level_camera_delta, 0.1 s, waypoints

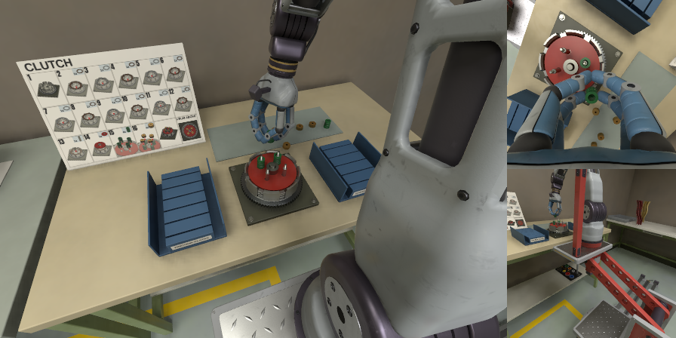R 35 366 431, -15 97 -18, -77 -1 64, 0, tips 18 -5 146, 18 7 146, -18 16 146, -18 -15 146. Base. Head -19 49. Camera 1374, 0 76 65, 100 0 0

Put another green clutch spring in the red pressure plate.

R495501419499477500501t500508496i500488494m500487495r500513495 B500500500 E498500
